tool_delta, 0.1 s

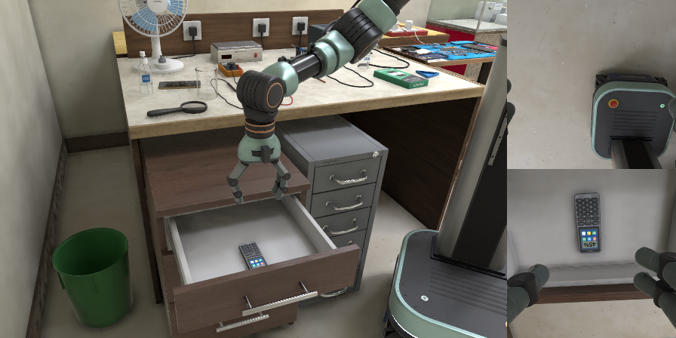R 18 464 710, 0 100 0, 94 0 33, 71, tips 0 -45 146, 12 44 147, -12 44 147. L 726 380 405, 0 100 0, -90 0 43, 126, tips 0 75 145, 12 -74 147, -12 -74 147. Camera 660, 1 49 87, 100 -2 0

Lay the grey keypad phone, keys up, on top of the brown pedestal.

R500500521500500500501t500500500i500500500m500500500 L500500522500500500500
